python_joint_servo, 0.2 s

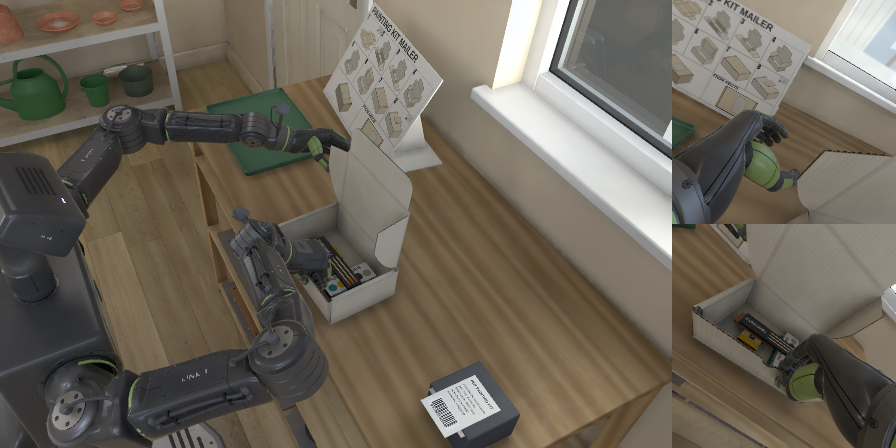R joints 115 24 -106 111 68 -72 89, 490 -25 863, 7 1 -100, 99 8 7, 0, tips 15 41 124, 21 53 125, 5 53 124, -13 52 122, -28 52 109. L joints 94 50 -93 80 74 -23 92, 698 203 922, 39 -79 -47, -90 -44 0, 52, tips 15 -13 124, 22 -80 126, 4 -80 125, -12 -81 122, -27 -83 109. Torso joints 229. Base. Camera 138 -763 1843, 34 62 -71, 88 -47 2
right.servo_j([2.011, 0.425, -1.852, 1.945, 1.179, -1.256, 1.552])
right.gripper.move(0.000)
right.move_thumb(0.015, 0.041, 0.124)
right.move_index(0.021, 0.053, 0.125)
right.move_middle(0.005, 0.053, 0.124)
right.move_ring(-0.013, 0.052, 0.122)
right.move_little(-0.028, 0.052, 0.109)
left.servo_j([1.637, 0.866, -1.630, 1.402, 1.297, -0.399, 1.604])
left.gripper.move(0.052)
left.move_thumb(0.015, -0.013, 0.124)
left.move_index(0.022, -0.080, 0.126)
left.move_middle(0.004, -0.080, 0.125)
left.move_ring(-0.012, -0.081, 0.122)
left.move_little(-0.027, -0.083, 0.109)
torso.move(0.229)
base.move(0.000, 0.000, 0.000)

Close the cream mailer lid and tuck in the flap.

right.servo_j([2.009, 0.428, -1.853, 1.947, 1.175, -1.257, 1.556])
right.move_thumb(0.021, 0.076, 0.104)
right.move_index(0.019, 0.031, 0.115)
right.move_middle(0.005, 0.046, 0.121)
right.move_ring(-0.012, 0.047, 0.119)
right.move_little(-0.027, 0.050, 0.109)
left.move_thumb(0.015, -0.012, 0.124)
left.move_index(0.021, -0.080, 0.126)
